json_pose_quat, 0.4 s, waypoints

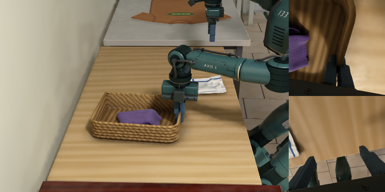R 348 -164 139, -1 0 -100, 0 -100 0, 86. L 482 360 38, 0 0 -100, -99 11 0, 5. Base. Camera 507 1676 758, 6 -90 -44, -100 -6 -2
{"right": {"position": [0.348, -0.164, 0.139], "rotation": [0.000, 1.000, 0.000, -0.003], "gripper": 0.086}, "left": {"position": [0.482, 0.360, 0.038], "rotation": [0.000, 0.667, -0.745, 0.001], "gripper": 0.005}, "base": [0.000, 0.000, 0.000]}

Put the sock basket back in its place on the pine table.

{"right": {"position": [0.349, -0.164, 0.139]}, "left": {"position": [0.482, 0.359, 0.049], "rotation": [0.000, 0.667, -0.745, 0.002], "gripper": 0.000}}
